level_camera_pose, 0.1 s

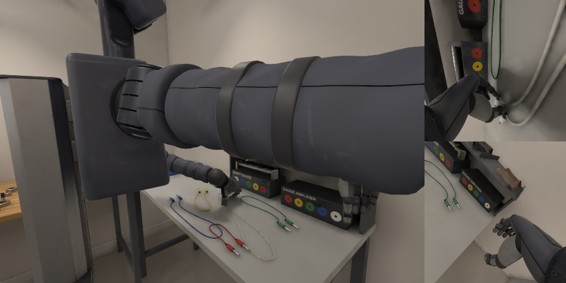R 336 260 465, 0 100 0, 63 0 78, 53, tips 15 12 124, 21 81 126, 4 81 125, -12 82 122, -27 84 109. L 77 420 944, -18 71 68, -97 0 -26, 12, tips 14 -28 124, 15 -66 125, 6 -44 75, -10 -40 66, -22 -39 60. Base. Camera 432, 0 15 99, 100 2 0
R584565366500600500563500578053t500500500i500500500m500500500r500500500l500500500 L519605486482571568403500474012t500500500i500500500m500500500r500500500l500500500 B500500500

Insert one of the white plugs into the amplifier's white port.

R584565366500600500563500578054 L519605486481571568403500474005t500496500i500504500r500499500l501500500
